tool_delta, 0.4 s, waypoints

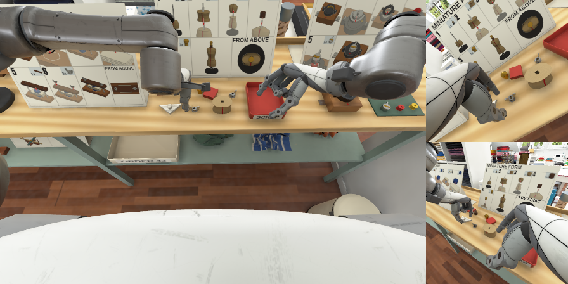R 140 379 318, -55 82 -15, -27 0 96, 39, tips 12 13 134, 16 88 135, 7 47 80, -11 43 72. L -82 465 394, 2 100 -1, 1 -1 -100, 21, tips 14 -23 134, 16 -74 136, 7 -47 80, -11 -43 71. Base. Head 0 62. Camera 1390, 0 88 47, 100 0 0

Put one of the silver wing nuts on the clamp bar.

R501500500500500500501t500500500i500499500m500500500r500500499 L501499503500498499490t501495500i500504500m500500501r500500501 B500500500 E500499
